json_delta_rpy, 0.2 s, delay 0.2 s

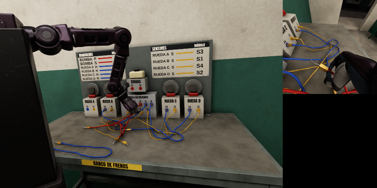R 144 -542 108, 37 -36 -86, -91 -32 -26, 0, tips 14 29 90, 16 45 91, 5 38 52, -9 36 47, -18 35 43. Base. Camera -688 -199 423, 88 -41 -22, -44 -90 -7

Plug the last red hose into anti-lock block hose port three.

{"arm": {"position": {"x": 18.8, "y": -0.9, "z": -0.8}, "rotation": {"roll": -0.6, "pitch": 1.1, "yaw": 5.7}}}
